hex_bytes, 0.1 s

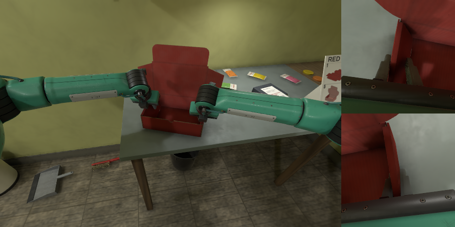R 143 499 510, 10 89 45, 98 -1 -21, 9. L -93 466 557, 11 88 47, 98 -2 -19, 30. Base. Head 5 43. Camera 524, 0 68 73, 100 0 0

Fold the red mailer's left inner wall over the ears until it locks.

800800800800800800FFF7D080585C80F7F1808B09800800800800800
